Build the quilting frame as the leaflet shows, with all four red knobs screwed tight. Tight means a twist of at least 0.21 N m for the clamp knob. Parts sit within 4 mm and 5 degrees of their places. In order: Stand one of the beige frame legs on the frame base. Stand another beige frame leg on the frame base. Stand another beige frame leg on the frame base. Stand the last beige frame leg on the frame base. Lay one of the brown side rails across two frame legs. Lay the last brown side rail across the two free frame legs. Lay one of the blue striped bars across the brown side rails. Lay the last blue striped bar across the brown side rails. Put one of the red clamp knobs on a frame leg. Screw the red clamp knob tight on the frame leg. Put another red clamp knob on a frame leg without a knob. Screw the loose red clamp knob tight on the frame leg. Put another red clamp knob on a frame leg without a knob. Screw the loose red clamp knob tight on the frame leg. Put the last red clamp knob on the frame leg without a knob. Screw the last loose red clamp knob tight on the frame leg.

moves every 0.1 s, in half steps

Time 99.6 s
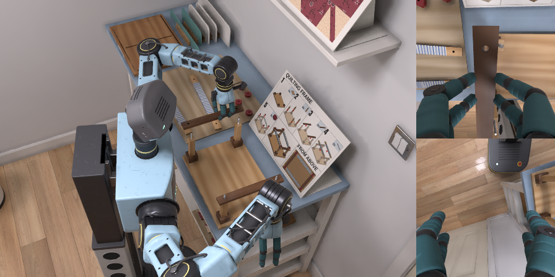C550 R545781395500600500489500599112t519434631i519566631m481566631r481434631e493726339 L522808542500600500539500408023t519519630i519480631m481480631r481519631e454765576

L514516467500498502500
L509514475
L504514484
L501514492
L498516498
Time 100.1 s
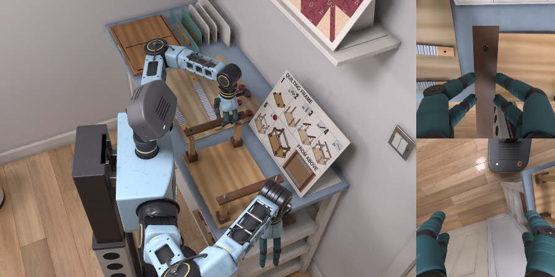C550 R545781395500600500489500599112t519434631i519566631m481566631r481434631e493726339 L524812537498600500540501408023t519519630i519480631m481480631r481519631e459765577

L498514500
L498510500
hold
hold
hold
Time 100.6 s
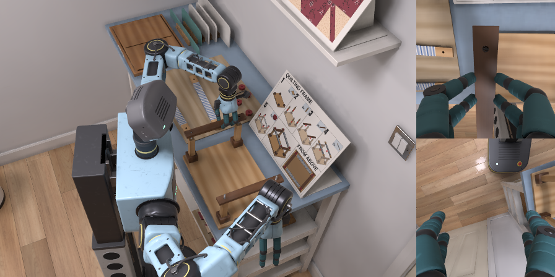C550 R545781395500600500489500599112t519434631i519566631m481566631r481434631e493726339 L524814537499600500540500408023t519519630i519480631m481480631r481519631e459766577

L498512500
L498524500
L498536500
L498534500
L498526498
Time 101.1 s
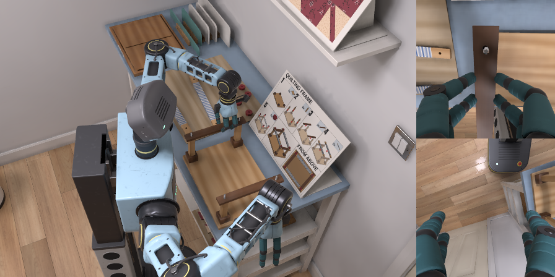C550 R545781395500600500489500599112t519434631i519566631m481566631r481434631e493726339 L524820537498600500540500408023t519519630i519480631m481480631r481519631e459766577

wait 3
L498500500t500472486i500547465m500546466r500455467
hold
Lt500485495i500528487m500527488r500474488
L498498500t500499500i500499500m500499500r500499500
L498488502500502498500t500502500i500498500m500498500r500502500
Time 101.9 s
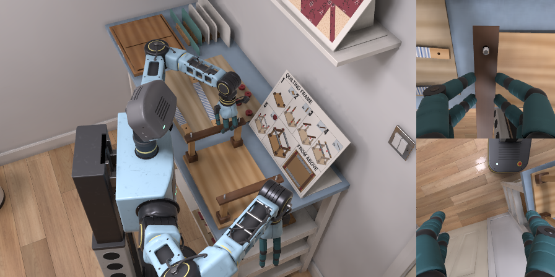C550 R545781395500600500489500599112t519434631i519566631m481566631r481434631e493726339 L524820537499600500540500408024t519520630i519480631m481480631r481519631e459766577

L498472504500506500500t500504500i500496500m500496500r500504500
L494456519500524500500t500508500i500493500m500493500r500509500
L487446541500548500500t500509501i500492500m500492500r500510500
L480454576500578498500t500506501i500494500m500494500r500507500
L470472609500604498500i500497500m500497500r500503500e424496494
